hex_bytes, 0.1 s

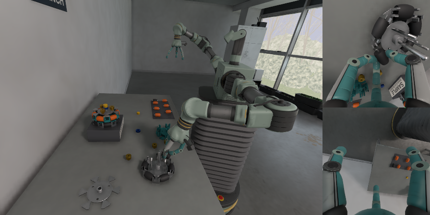R 140 147 1482, 0 100 0, -20 0 -98, 142, tips 0 -82 147, 71 41 147, -71 41 147. L 65 466 552, -32 95 -1, -54 -19 -82, 15, tips 0 33 146, 5 -3 142, -7 -3 146. Base. Camera 513, 3 41 91, 100 -7 0

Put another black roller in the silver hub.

80080080080080080000080080080080080080080080080080C7FC80D80188281AFF1800800800800800800800800800800800800
